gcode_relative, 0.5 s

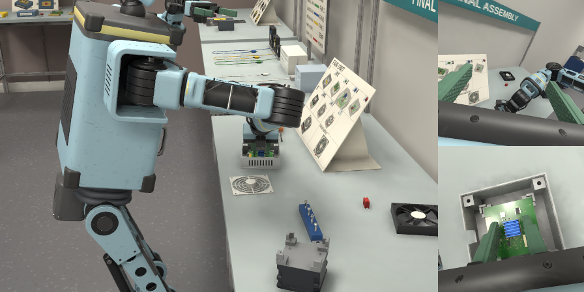R 442 17 38, 22 47 -85, 91 -41 0, 34. L 386 216 460, 49 -87 -7, -86 -49 14, 110. Base. Camera -220 -1513 756, 29 87 -39, 94 -33 -2

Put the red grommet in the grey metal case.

T1 G91 G1 X18.1 Y-81.1 Z41.2 A0.5 B0.1 C0.4 S30.9
